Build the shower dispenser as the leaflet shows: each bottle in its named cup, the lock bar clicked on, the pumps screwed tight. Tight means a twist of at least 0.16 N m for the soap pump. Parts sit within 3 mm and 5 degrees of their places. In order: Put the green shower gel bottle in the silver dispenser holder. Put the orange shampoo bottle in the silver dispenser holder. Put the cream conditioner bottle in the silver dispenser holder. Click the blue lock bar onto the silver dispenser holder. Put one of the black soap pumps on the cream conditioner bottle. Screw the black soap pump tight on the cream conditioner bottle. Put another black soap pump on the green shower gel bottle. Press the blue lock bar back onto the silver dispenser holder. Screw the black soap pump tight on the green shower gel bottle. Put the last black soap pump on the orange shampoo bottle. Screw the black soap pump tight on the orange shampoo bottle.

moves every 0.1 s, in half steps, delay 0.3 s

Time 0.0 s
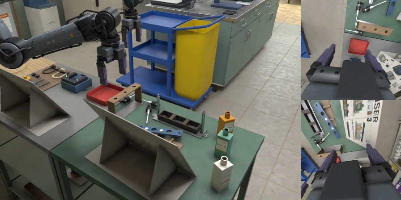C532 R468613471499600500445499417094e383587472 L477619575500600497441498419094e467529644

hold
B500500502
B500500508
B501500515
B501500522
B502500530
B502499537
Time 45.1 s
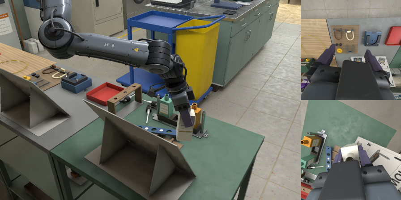C532 R533639443531595496491498400046e434568441 L362610646502600499567498426094e293520650

R489532610497544494500
R499536608499530494500
R509538606499516496500
R518542602
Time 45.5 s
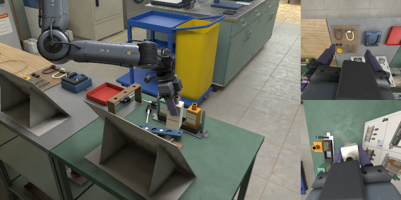C532 R527645467529594482454498411046e430576453 L362610646502600499567498426094e293520650

R528544601
R529538582
R525528562
R520518543
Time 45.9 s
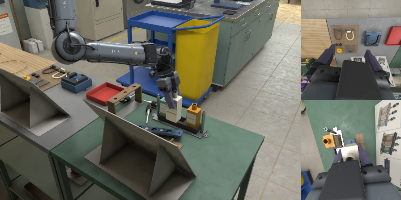C532 R530654491529593478444498417046e443578459 L362610646502600499567498426094e293520650

R514512530e528500517
R509508519
R510504510
R505504507
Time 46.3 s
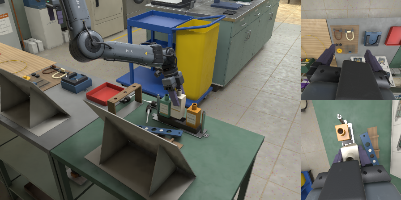C532 R535660503529593479444498417046e452579465 L362609646502600499567498426094e293520650

R503504504
hold
hold
hold
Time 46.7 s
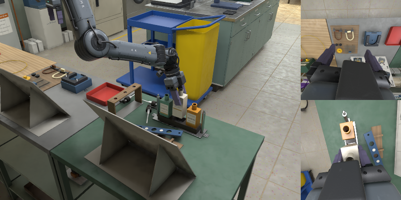C532 R537661506529593479444498417046e454579467 L362610646502600499567498426094e293520650

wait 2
R500502500
R500508500
R500510500500500498500
R500510500
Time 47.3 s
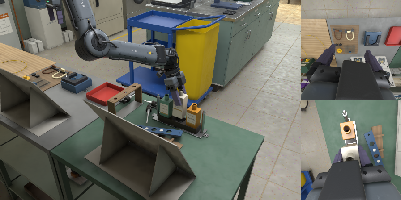C532 R537662506529593479444498417046e454579467 L362610646502600499567498426094e293520650

R500512500
R500512502
R500510502
R500510500
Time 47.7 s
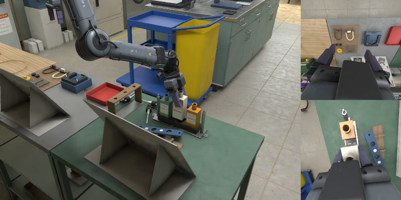C532 R537664506530593479444499417046e455579467 L362610646502600499567498426094e293520650

R500510500
R500510500
R500510500
R500512500
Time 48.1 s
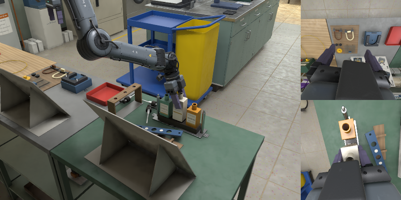C532 R537667506530593479444499417046e456579468 L362610646502600499567498426094e293520650

R500512500
R500510500
R500510500
R500512500
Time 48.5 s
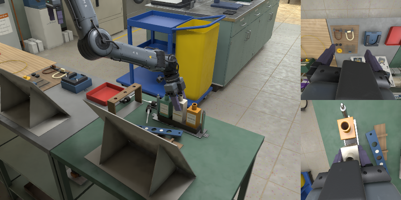C532 R537669506530593479444499417046e456579469 L362610646502600499567498426094e293520650

R500510500
R500510500
R500510500
R500510500
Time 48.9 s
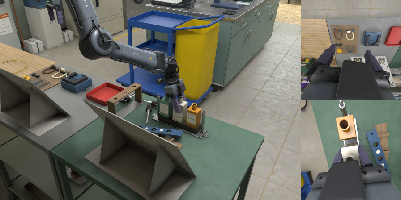C532 R537672506530593479444499417046e457580470 L362610646502600499567498426094e293520650

R500510500
R500508500
R500500500
hold
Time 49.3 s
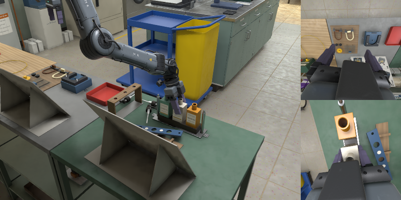C532 R537674506530593479444499417046e457580471 L362610646502600499567498426094e293520650

hold
hold
hold
hold
R500500500500500500518
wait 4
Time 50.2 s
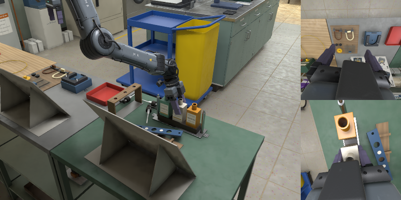C532 R537674506530593479444499417046e457580471 L362610646502600499567498426094e293520650

hold
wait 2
R494486503
R489468508
R486456513
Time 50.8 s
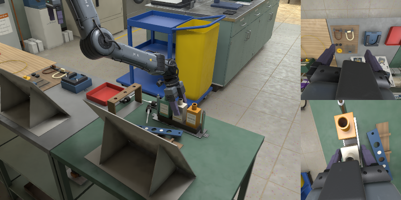C532 R537674506530593479444499417064e457580471 L362610646502600499567498426094e293520650

R482448513
R472438505
R459438489
R432458463
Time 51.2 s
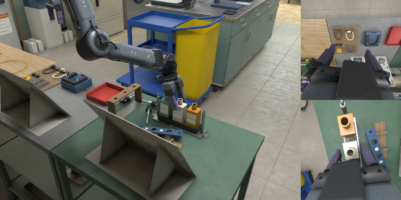C532 R534664508530593479444499417064e453580468 L362610646502600499567498426094e293520650

R406486442500498502500
R397528437503486516500e411488457
R409558445510474531500e413506501
R432574461512470534500e444518530
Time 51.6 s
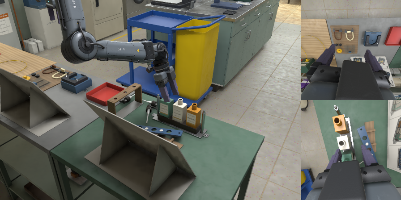C532 R519655501529593479445499417064e439578456 L362610646502600499567498426094e293520650

R453576476511472528500
R476558490509482519500
R489540496504492509500
R496526501
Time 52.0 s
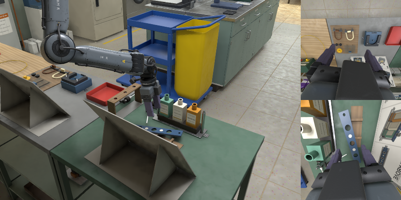C532 R504670492511599491464496407064e428580459 L362610646502600499567498426094e293520650

R498518500
R500512500
R502506500
hold
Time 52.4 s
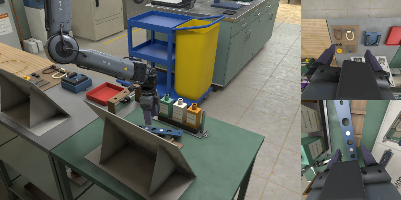C532 R503677492507600493468496405064e430581460 L362609646502600499567498426094e293520650

hold
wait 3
R498512502
R498526502502500500500
R500536502
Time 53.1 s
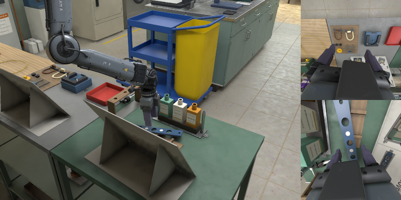C532 R503677492507599493468496405064e430581461 L362610646502600499567498426094e293520650

R502542500
R502540500
R502532500500500500460
R500522500500500500460
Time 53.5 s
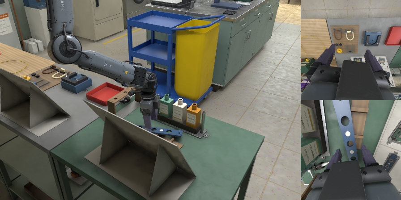C532 R503682492507600494468497405064e432581461 L362610646502600499567498426094e293520650

R498516502500500500460
R498508502
R500502500500500500460
R500500498500500500460
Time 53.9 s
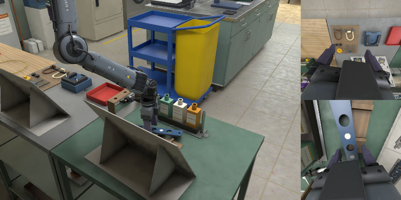C532 R503690492507600494468497405063e436582464 L362610646502600499567498426094e293520650

hold
hold
hold
hold
hold
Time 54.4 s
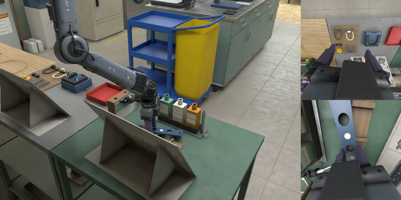C532 R503691492507600494468497405040e436582464 L362610646502600499567498426094e293520650

R500484500
R502462502502502500500
R509432506506504499500
R521406513510506498500e466498494
R541398523516512497500e477508518
R561400532522518496500e493520550
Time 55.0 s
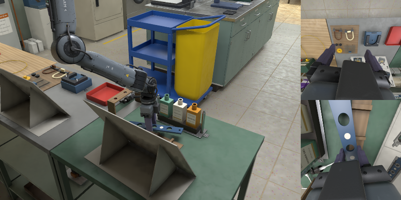C532 R503685493507600495467498406040e434582463 L362610646502600499567498426094e293520650

R574408542526522495500e517524574
R581420542526520497500e543522580
R576440539522516498500
R565460533516512499500
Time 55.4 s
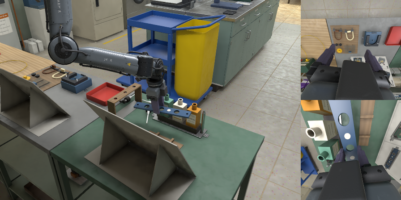C532 R515661499512599510455514412040e430585472 L362609646502600499567498426094e293520650

R547484524510508500500
R533500514506504499500
R518508507
R507510503
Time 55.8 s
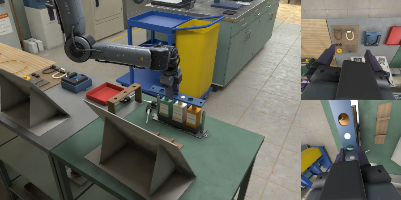C532 R530652506514597522447526419040e442586483 L362609646502600499567498426094e293520650

R502510502
R500508502
hold
hold
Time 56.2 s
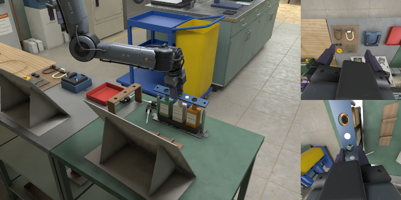C532 R532654507515596523447527420040e444586482 L362609646502600499567498426094e293520650

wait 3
R502502500
R502508500
R500510500
R500510500
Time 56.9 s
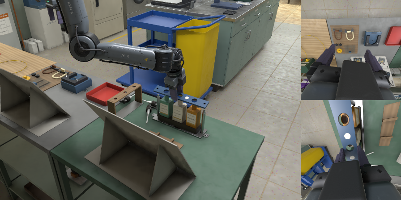C532 R532655507515596523447527420040e444586482 L362610646502600499567498426094e293520650

R500510500
R500510500
R502508502500500502500
R503506506498500502500
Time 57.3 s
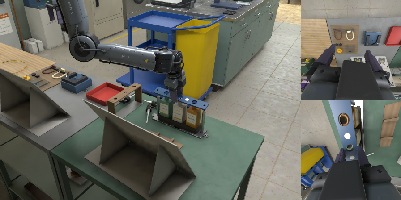C532 R532657507515596523447527420040e444586481 L362610646502600499567498426094e293520650

R506504509494500503500
R503504508489500508500
R505502503485502509500
R504500501484500511500
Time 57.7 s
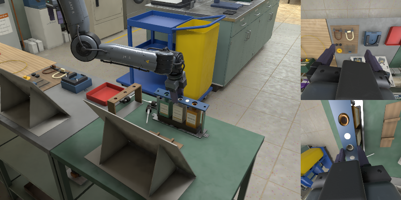C532 R533659509513597521447525419040e446586481 L362610646502600499567498426094e293520650

R500504500482500513500
R500502500482500511500
R497504496485500509500
R497506496489500508500
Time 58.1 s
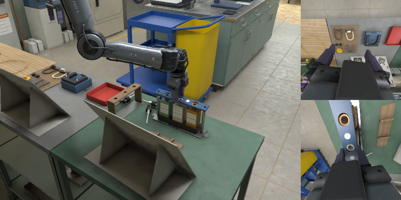C532 R534659509504599509445510417040e452585484 L362610646502600499567498426094e293520650

R499508496
R500510498498500500500
R498510498
R500510500
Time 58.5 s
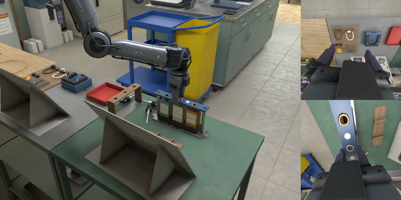C532 R533660509499600501444500417040e455584485 L362609646502600499567498426094e293520650

R502512500
R500510500
R500510502
R500510502
